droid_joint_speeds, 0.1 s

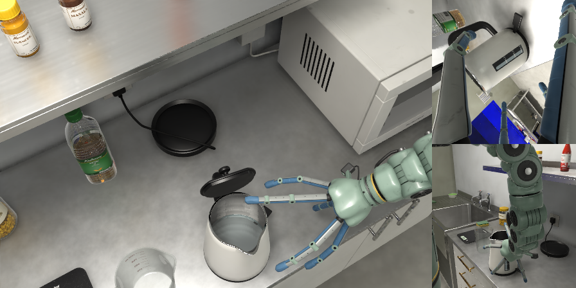R joints 56 29 -13 21 -105 -18 -90, 440 -29 145, 29 71 -65, -95 27 -13, 182, tips 0 -100 191, 139 -45 165, 59 81 191, -59 81 192, -137 -45 167. Torso joints 494. Camera 186 256 1080, 46 -24 -85, -50 -87 -3

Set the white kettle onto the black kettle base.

[-0.25, 0.01, -0.07, 0.02, 0.49, 0.02, -0.14, 0.00, 0.000, 0.000, 0.000, 0.000, 0.000, 0.000, 0.000, 0.000, 0.000, 0.000, 0.000, 0.000, 0.000, 0.000, 0.000, 0.000]
